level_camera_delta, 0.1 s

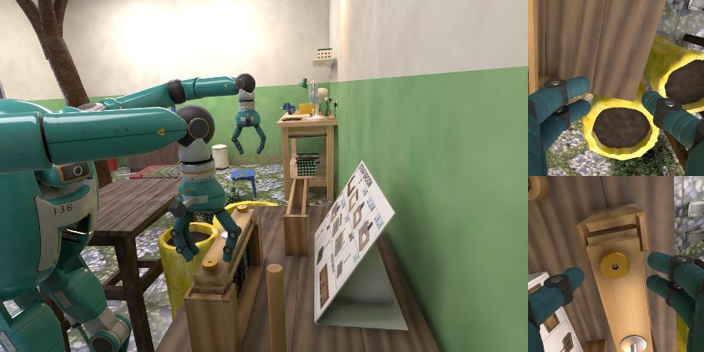R -121 291 515, 0 100 0, -96 0 29, 56, tips 0 -38 145, 12 36 147, -12 36 147. L -64 221 1125, 0 100 0, -100 0 -2, 46, tips 0 32 145, 12 -31 146, -12 -31 146. Base. Camera 504, -2 28 96, 100 6 0

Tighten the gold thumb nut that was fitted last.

R501509499500495500491t500503500i500497500m500497500 L500500500500500500501t500500500i500499500m500500500
